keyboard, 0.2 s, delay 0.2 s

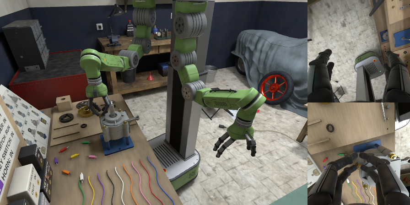R -262 483 712, 0 100 -1, 99 0 17, 2, tips 19 -9 147, 18 9 147, -18 12 148, -18 -13 148. L 340 576 535, 0 100 0, -100 0 -3, 126, tips 18 74 147, 18 -74 147, -18 -74 147, -18 74 147. Base. Camera 645, 0 52 85, 100 1 0

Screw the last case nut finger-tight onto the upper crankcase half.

R> d4 s2 e14 ring 0 1 -1
